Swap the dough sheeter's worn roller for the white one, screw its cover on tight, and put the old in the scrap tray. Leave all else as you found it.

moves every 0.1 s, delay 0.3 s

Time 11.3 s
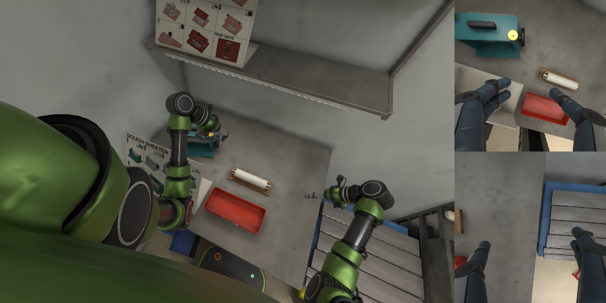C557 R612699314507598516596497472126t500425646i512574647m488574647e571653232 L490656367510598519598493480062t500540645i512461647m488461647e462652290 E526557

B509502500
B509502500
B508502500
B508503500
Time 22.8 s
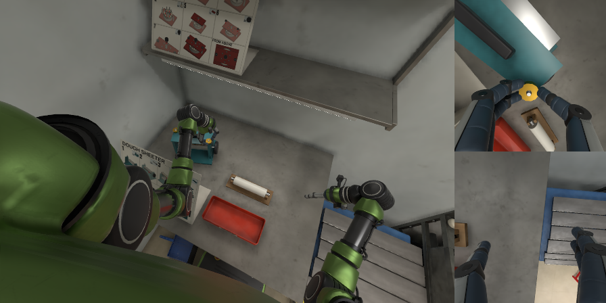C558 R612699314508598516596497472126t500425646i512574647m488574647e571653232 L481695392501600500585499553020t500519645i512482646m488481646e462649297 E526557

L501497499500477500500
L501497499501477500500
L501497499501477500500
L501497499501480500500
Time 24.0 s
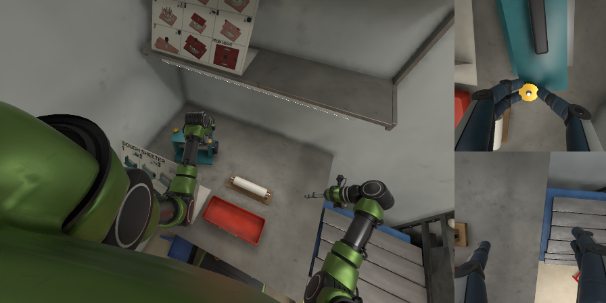C557 R612699314508598516596497472126t500425646i512574647m488574647e571653232 L481695392500600500536499593019t500518645i512482646m488481646e464651291 E526557

Lt500501500i500499500m500499500
Lt500503500i500498500m500498500
Lt500503499i500498499m500498499
L501499498500500500500t500508500i500493499m500493499
Lt500508500i500492499m500491499
Lt500507501i500492500m500494500
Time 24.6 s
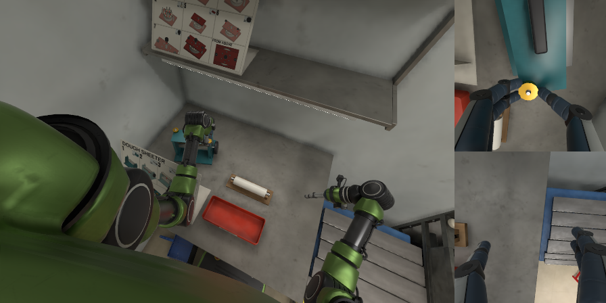C557 R612699314508598516596497472126t500425646i512574647m488574647e571653232 L482694392500600501536499593026t500521645i512478647m488478647e464651292 E526557

Li500496500
Li500500501
hold
Li500501500
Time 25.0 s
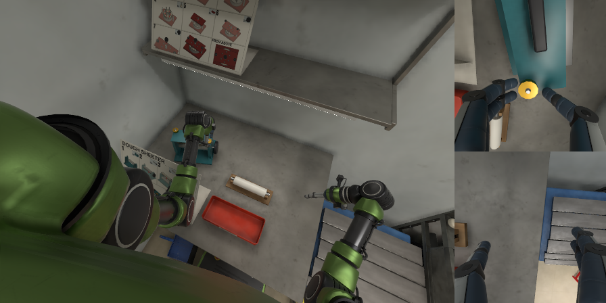C557 R612699314507598516596497472126t500425646i512574647m488574647e571653232 L482694392500600501536499593042t500529645i512470646m488470646e464651292 E526557

L500499499
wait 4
L499500499
hold
hold
L500499498500508500500
L500499498500516500500
L500499498500526500500
L500499499500532500500
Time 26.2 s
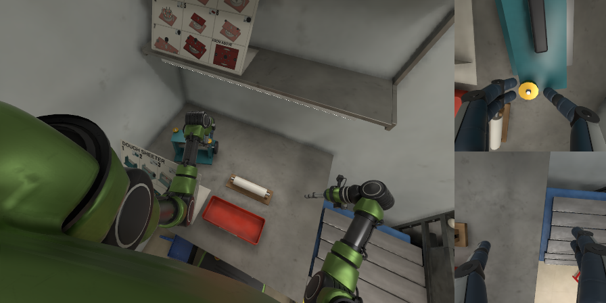C557 R612699314508598516596497472126t500425646i512574647m488574647e571653232 L482694392500600501538499593042t500530646i512471646m488470646e464651292 E526557

L499499499500535500500
L500499499500536500500
L499499499500537499500
L500499500500537499500
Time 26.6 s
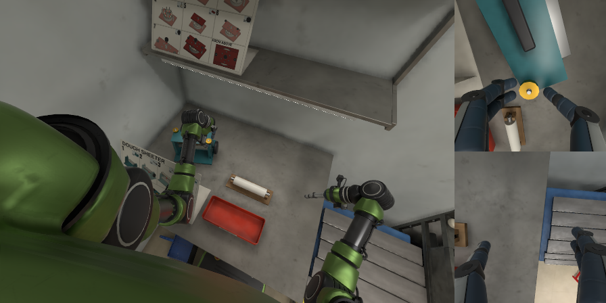C557 R612699314507598516596497472126t500425646i512574647m488574647e571653233 L482694392500600501562500578042t500530646i512471646m488470646e463651293 E526557

L499499499500537499500
L500499499500537500500
L500499499500537500500
L500499499500537500500
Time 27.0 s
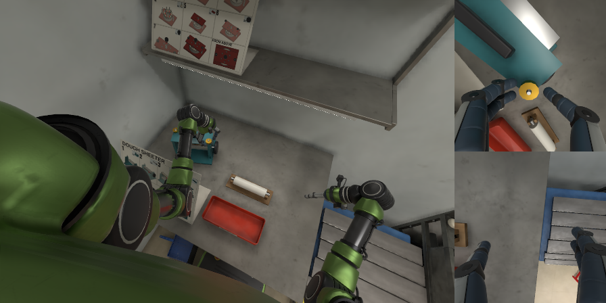C557 R612699314508598516596497472126t500425646i512574647m488574647e571653232 L481694392501600500592499540042t500530646i512471646m488470646e462649300 E526557

L499499499500537499500
L499499499500536499500
L500498499500531500500
L500499498500525500500
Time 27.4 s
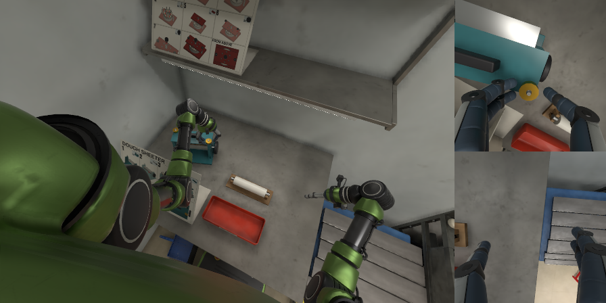C557 R612699314508598516596497472126t500425646i512574647m488574647e571653232 L481694392501600501600499503042t500530646i512471646m488470646e461646305 E526557

L501499498500515500500
hold
L500499499500502500500
hold
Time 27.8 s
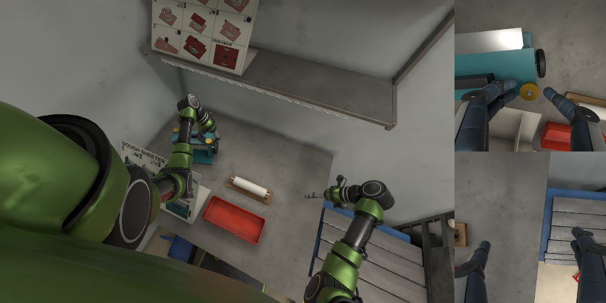C557 R612699314508598516596497472126t500425646i512574647m488574647e571653232 L481694392501600500594499466042t500530646i512471646m488470646e462643311 E526557

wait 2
Lt500495500i500505500m500504500
hold
Lt500495500m500504500
Lt500495500i500505500m500504500
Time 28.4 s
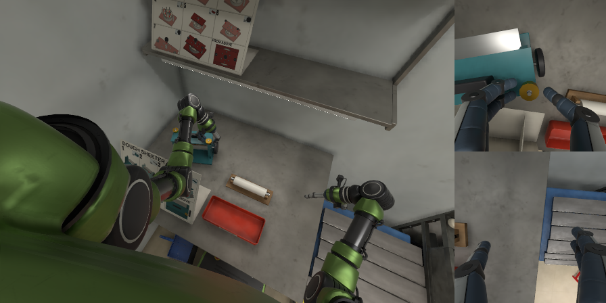C557 R612699314508598516596497472126t500425646i512574647m488574647e571653232 L481694393501600500593499464042t500530646i512471646m488470646e462643312 E526557

Lt500495500m500504500
Lt500495500i500504500m500504500
Lt500495500i500504500m500504500
Lt500500499i500504500m500504500
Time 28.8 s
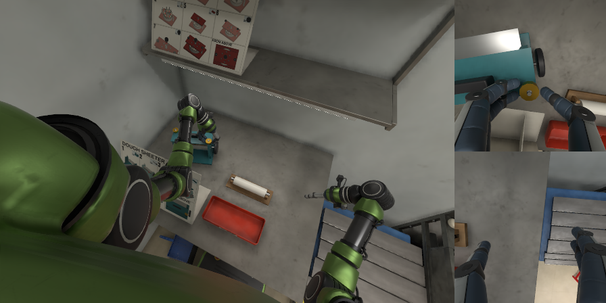C557 R612699314508598516596497472126t500425646i512574647m488574647e571653232 L481694393501600500593499464030t500523646i512477646m488475646e462643312 E526557

Li500501500m500501500
Lt500485495i500509497m500509497
Lt500472487i500519492m500519493
Lt500463479i500527487m500527488
L499498499500498500500t500466480
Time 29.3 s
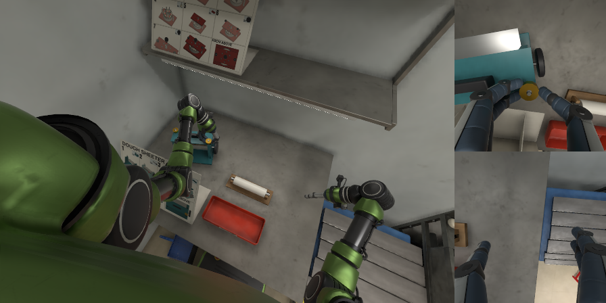C557 R612699314508598516596497472126t500425646i512574647m488574647e571653232 L481694393501600500593499464025t500522645i512480647m488479647e462643312 E526557

L499498500500493500500t500467481i500526488m500527488
L499498500500487500500
L499498500500481500500
L499498500500478500500
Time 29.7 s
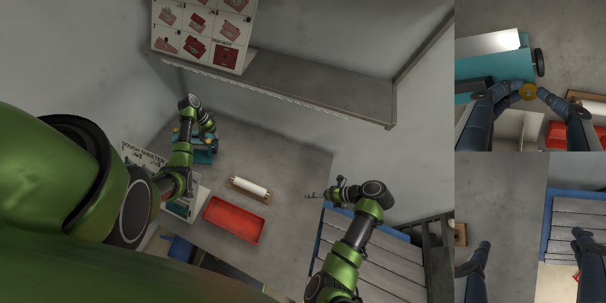C557 R612699314507598516596497472126t500425646i512574647m488574647e571653232 L481694392501600500594499465020t500518644i512482646m488480646e462643312 E526557

L499498500500476500500
L499498499500476500500
L499498499501476500500
L499498499501476500500
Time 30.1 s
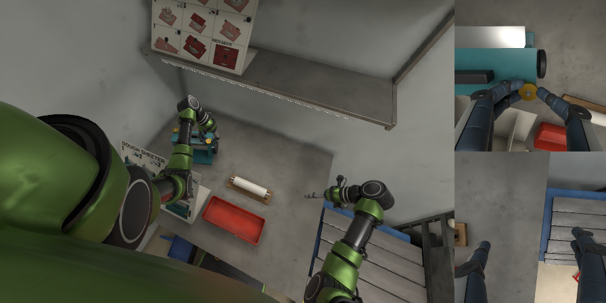C557 R612699314508598516596497472126t500425646i512574647m488574647e571653232 L481694392501600500599499485019t500518644i512482646m488480646e461645308 E526557

L499498499501476500500
L499498499500476499500
L499498499500476499500
L500498499500476499500
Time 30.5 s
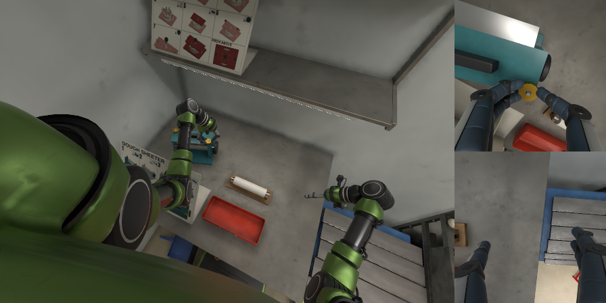C558 R612699314507598516596497472126t500425646i512574647m488574647e571653232 L481694392500600500600500510019t500518644i512482646m488480646e461647304 E526557

L500498499501476500500
L500498498501476500500
L500498498501476500500
L500498498500476500500
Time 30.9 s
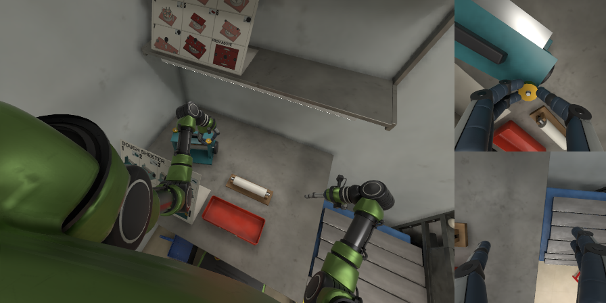C558 R612699314508598516596497472126t500425646i512574647m488574647e571653232 L481694392501600500591499540019t500518644i512482646m488480646e462649299 E526557

L500498498500476500500
L500498498500477500500
L500498498501477500500
L500498498501476500500
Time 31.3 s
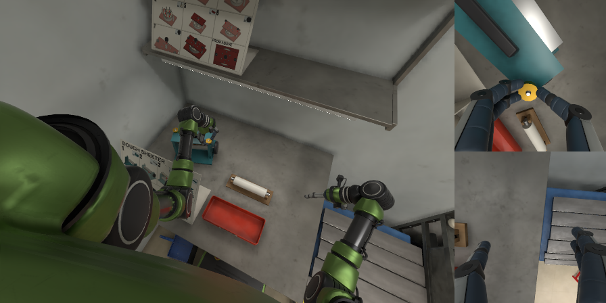C558 R612699314508598516596497472126t500425646i512574647m488574647e571653232 L481694392501600501579499562019t500517644i512482646m488480646e462650296 E526557

L500498498501476500500
L500498498500478500500t500468482m500527487
L501498499500481500500
L501498499500486500500
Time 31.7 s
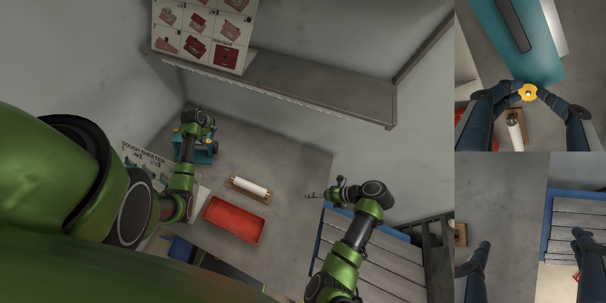C558 R612699314508598516596497472126t500425646i512574647m488574647e571653232 L481694392500600501556499583019t500518644i512482646m488480646e463651292 E526557

hold
hold
hold
hold
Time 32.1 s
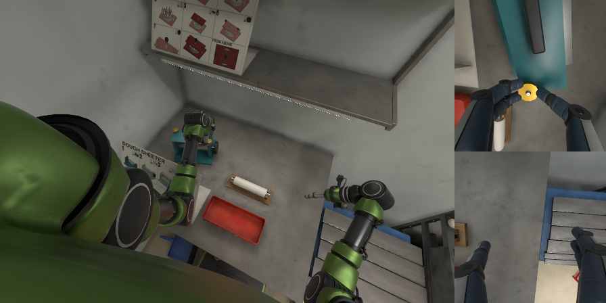C557 R612699314508598516596497472126t500425646i512574647m488574647e571653232 L481694392500600501537499593019t500518644i512482646m488480646e464651292 E526557

Lt500483493i500514495m500514495
Lt500501500i500501500m500501500
Lt500501500i500499500m500499500
Lt500502500i500498500m500498500
Lt500503500i500497500m500497500
Lt500508500i500493500m500493500
Lt500509501i500492500m500491500
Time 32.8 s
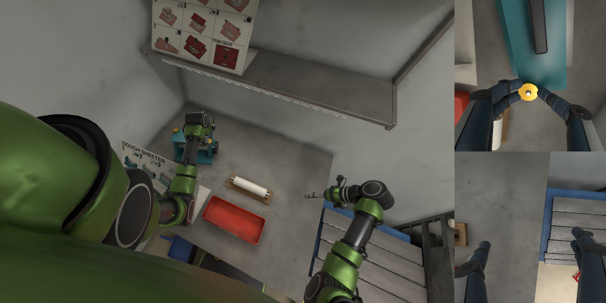C557 R612699314508598516596497472126t500425646i512574647m488574647e571653232 L482694392500600501536499593025t500520644i512479646m488478646e464651292 E526557

Li500492500m500495500
Lt500504501i500496500
Li500499500
L499499498500504500500i500501500
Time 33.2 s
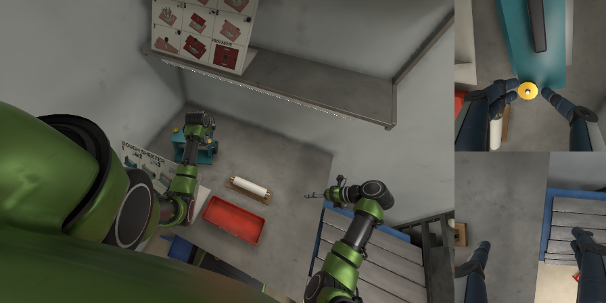C557 R612699314507598516596497472126t500425646i512574647m488574647e571653232 L482694392500600501536499593039t500528645i512472646m488471646e464651292 E526557

L500499498500511500500
L500499498500520500500
L500499498500529500500
L499499499500534500500
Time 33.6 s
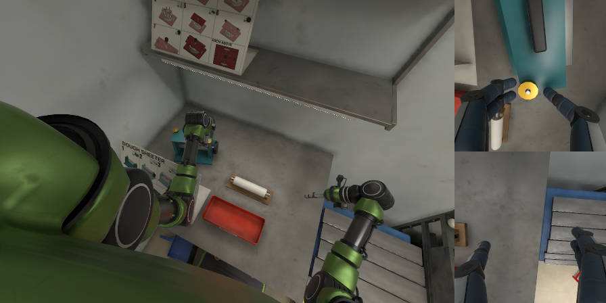C557 R612699314508598516596497472126t500425646i512574647m488574647e571653232 L482694392500600501540499592043t500530646i512470646m488470646e464651292 E526557

L499499499500536499500
L499499499500537499500
L499499499500537499500
L500499499500537500500
